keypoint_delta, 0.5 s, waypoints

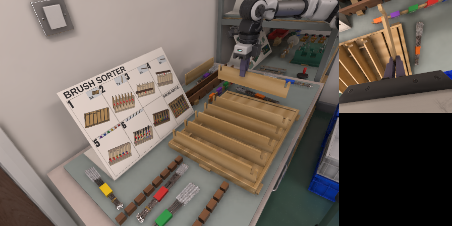R 256 345 716, -1 100 2, 69 -1 72, 5. Base. Camera 1308, -6 58 81, 99 10 0

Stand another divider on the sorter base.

R504541452504501502495501496
